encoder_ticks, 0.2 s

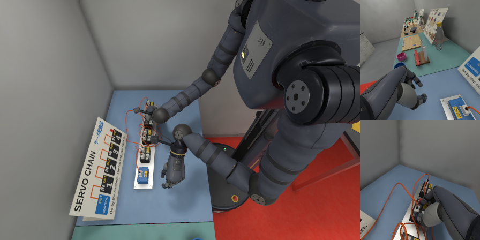R joints 15 -1 -40 72 -35 -92 138, 503 -123 799, 41 -1 -91, 1 -100 1, 1, tips 17 35 123, 16 57 125, 7 45 63, -10 43 56, -22 42 51. L joints -1 17 -37 107 -30 -108 137, 396 230 858, 40 6 -91, 14 -99 -1, 10, tips 15 -29 124, 15 -64 125, 6 -44 74, -10 -40 66, -21 -39 60. Torso joints 839. Base. Camera 349 437 1560, -3 -59 -81, -100 3 2
2213,2036,1589,2864,1655,999,3618,1,17,35,123,16,57,125,7,45,63,-10,43,56,-22,42,51,2034,2239,1622,3267,1706,821,3609,10,15,-29,124,15,-64,125,6,-44,74,-10,-40,66,-21,-39,60,839,0,0,2048

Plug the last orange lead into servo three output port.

2208,2038,1588,2870,1654,996,3618,0,18,62,111,21,29,111,7,45,63,-10,43,56,-21,41,51,2034,2239,1622,3267,1706,821,3609,9,14,-29,124,15,-64,125,6,-43,74,-10,-40,66,-21,-39,59,839,0,0,2048
